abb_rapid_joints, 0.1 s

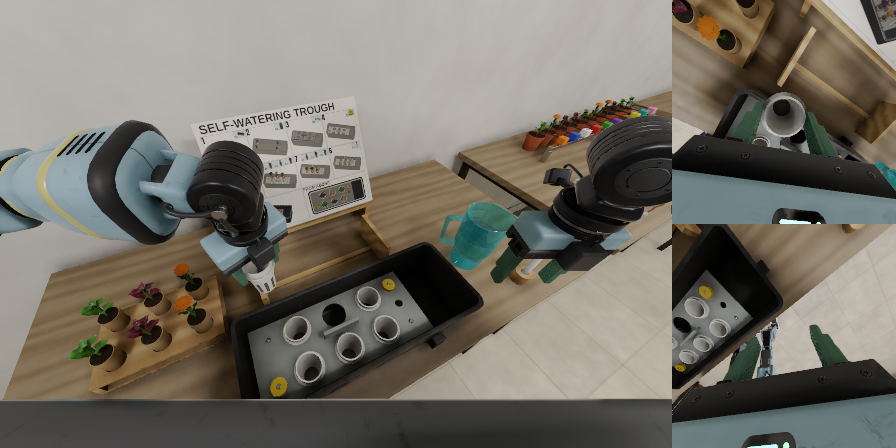R joints 117 70 -94 130 98 -93 60, 350 -303 1073, 1 0 -100, 0 -100 0, 69. L joints 109 36 -91 124 -95 95 -47, 386 140 1043, 14 10 -99, 71 -70 3, 56. Torso joints 488. Base. Head 0 46. Camera 133 0 1412, 70 0 -72, 0 -100 0
T_ROB_R: MoveAbsJ [117.1,69.7,-93.7,129.6,98.1,-93.2,60.1], vmax, fine, tool0;
T_ROB_R: g_MoveTo 69.2;
T_ROB_L: MoveAbsJ [108.5,36.4,-90.6,124.1,-94.8,95.0,-47.1], vmax, fine, tool0;
T_ROB_L: g_MoveTo 56.3;
Set_torso [487.6];
Set_base [0.0,0.0,0.0];
Set_head [0.0,45.8];

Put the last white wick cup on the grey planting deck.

T_ROB_L: MoveAbsJ [109.2,26.9,-92.2,122.1,-96.3,94.7,-46.6], vmax, fine, tool0;
T_ROB_L: g_MoveTo 46.3;
Set_base [0.1,-0.1,0.0];
